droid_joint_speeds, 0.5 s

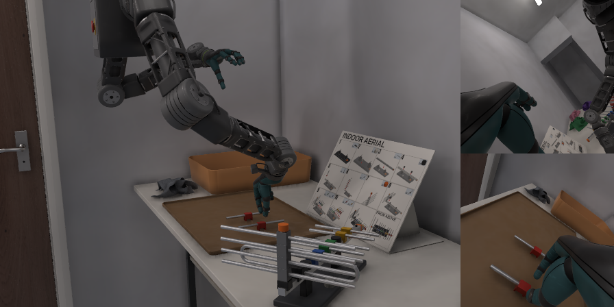R joints 6 38 -39 82 78 -57 -87, 354 -207 65, -1 1 -100, -5 100 1, 9, tips 15 29 125, 15 64 125, 7 43 74, -10 40 66. L joints -19 26 7 135 96 -63 -58, 359 121 459, 25 -66 -71, -24 67 -70, 96, tips 15 12 123, 21 -106 124, 4 -106 125, -13 -107 122. Torso joints 619. Base. Camera -186 -1776 579, 27 94 -20, 96 -28 -4

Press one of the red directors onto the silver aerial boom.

[0.01, -0.13, -0.03, -0.23, 0.00, 0.08, -0.17, 0.87, 0.000, -0.002, 0.000, 0.001, 0.005, 0.000, 0.000, 0.000, 0.000, 0.000, 0.000, 0.000, 0.00, 0.00, 0.00, 0.00, 0.00, 0.00, 0.00, 0.00, 0.000, 0.000, 0.000, 0.000, 0.000, 0.000, 0.000, 0.000, 0.000, 0.000, 0.000, 0.000, 0.000, 0.000, 0.000, 0.000]
